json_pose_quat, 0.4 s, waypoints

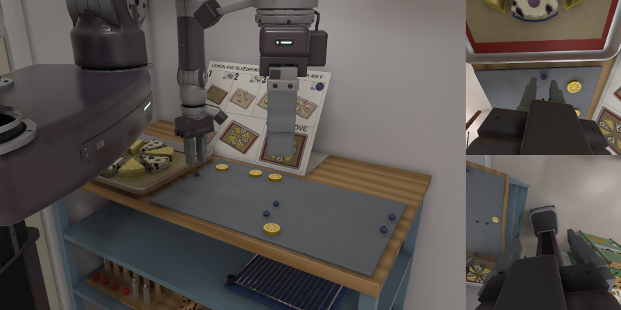R 348 -34 325, 0 0 -100, 0 -100 0, 94. L 131 500 59, 0 0 -100, 64 77 0, 28. Base. Camera 342 -503 480, -10 92 -37, 99 11 -1
{"right": {"position": [0.348, -0.034, 0.325], "rotation": [0.001, 1.000, 0.000, -0.001], "gripper": 0.094}, "left": {"position": [0.131, 0.500, 0.059], "rotation": [0.000, -0.339, -0.941, 0.002], "gripper": 0.028}, "base": [0.000, 0.000, 0.000]}

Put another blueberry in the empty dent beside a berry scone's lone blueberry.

{"right": {"position": [0.348, -0.033, 0.325]}, "left": {"position": [0.131, 0.500, 0.025], "rotation": [0.001, -0.339, -0.941, 0.002]}}
